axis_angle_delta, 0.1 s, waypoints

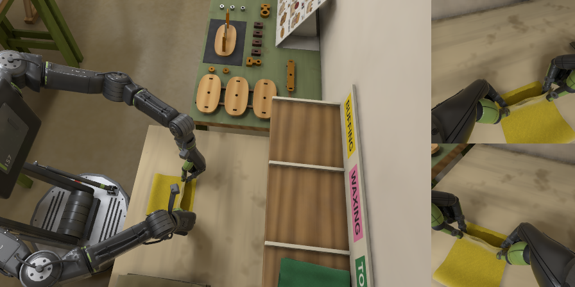R 587 -70 39, -42 43 -80, 89 1 -46, 0, tips 14 40 126, 16 55 126, 6 45 62, -10 43 56, -22 42 51. L 594 48 39, -42 -44 -79, -89 0 46, 0, tips 15 -39 125, 16 -53 126, 6 -45 63, -10 -43 56, -22 -42 51. Base. Camera 760 -387 1145, -6 47 -88, 99 12 -1

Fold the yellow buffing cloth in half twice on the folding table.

right position: 0.5 0.0 -0.2; rotation: 0.36 0.77 -0.52 0.8; thumb: 0.2 1.6 -0.5; index: 0.2 -1.4 -0.5; middle: 0.0 -0.1 0.1; ring: 0.0 0.0 0.0; little: 0.0 0.0 0.0
left position: 0.4 0.0 -0.3; rotation: 0.62 -0.05 0.78 0.6; gripper: 0.0; thumb: 0.1 -1.2 -0.4; index: 0.2 1.1 -0.4; middle: 0.0 0.0 0.0; ring: 0.0 0.0 0.0; little: 0.1 0.1 0.1
